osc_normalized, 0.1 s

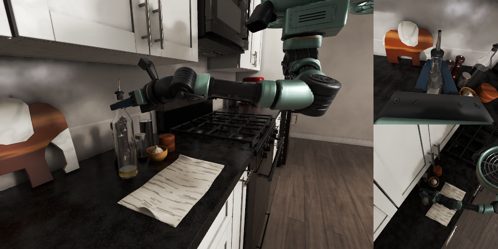R 516 446 1177, 96 6 -26, 6 -100 0, 24. Camera 46 788 1246, 53 -81 -24, -84 -54 -3

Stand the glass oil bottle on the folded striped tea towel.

[-0.143, -0.080, -0.002, -0.003, 0.008, -0.011, 0.99]
